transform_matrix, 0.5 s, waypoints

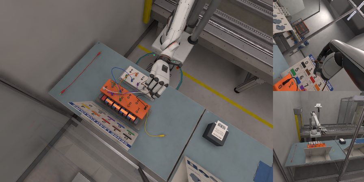R 656 120 330, 74 -9 -67, 64 41 65, 0, tips 25 49 155, 26 77 157, 9 64 90, -15 61 79, -32 59 72. Base. Camera 943 160 1113, -32 -14 -94, -53 85 5
matrix: -0.215 0.643 0.735 0.656 0.906 0.412 -0.095 0.120 -0.364 0.646 -0.671 0.330; gripper: 0.000; thumb: 0.025 0.049 0.155; index: 0.026 0.077 0.157; middle: 0.009 0.064 0.090; ring: -0.015 0.061 0.079; little: -0.032 0.059 0.072
base: 0.000 0.000 0.000

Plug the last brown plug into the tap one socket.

matrix: -0.348 0.521 0.780 0.704 0.552 0.786 -0.278 0.094 -0.758 0.334 -0.561 0.272; thumb: 0.025 0.056 0.152; index: 0.027 0.071 0.154; ring: -0.014 0.061 0.080; little: -0.031 0.059 0.072
